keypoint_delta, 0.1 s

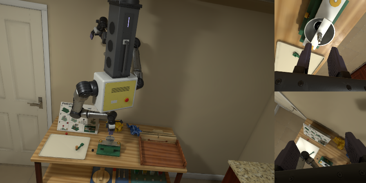R -323 318 1734, -36 81 46, 75 -4 66, 94. L -80 1081 1387, 0 100 0, 31 0 -95, 36. Base. Camera 1315, 7 42 91, 99 -16 0

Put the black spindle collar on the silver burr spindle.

R500499500 L499500500501500501501500501 B527545500
